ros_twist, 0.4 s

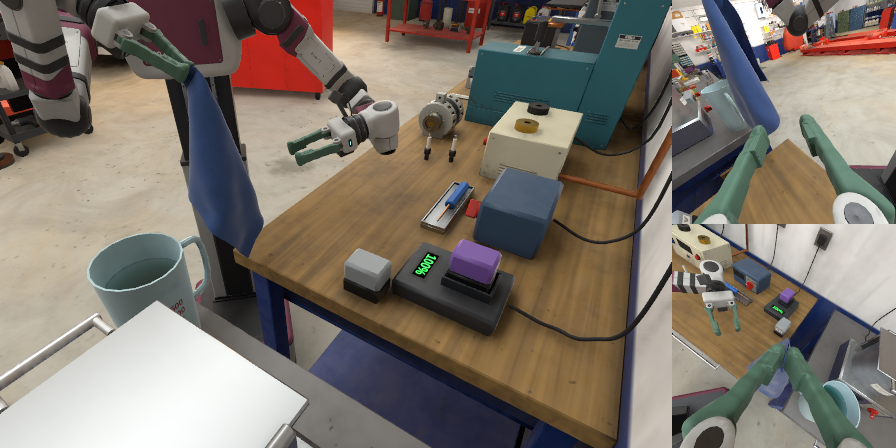R 452 47 1282, 31 75 -58, 93 -37 2, 2. L 357 233 1076, 19 -96 -22, -98 -20 1, 40. Camera 1132 157 1453, -79 16 -59, 20 98 0

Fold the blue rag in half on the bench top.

right_twist: {linear: {x: 0.000, y: 0.000, z: 0.000}, angular: {x: 0.00, y: 0.00, z: 0.00}}
right_gripper: {position: 0.000}
left_twist: {linear: {x: 0.000, y: 0.000, z: 0.000}, angular: {x: 0.00, y: 0.00, z: 0.00}}
left_gripper: {position: 0.040}
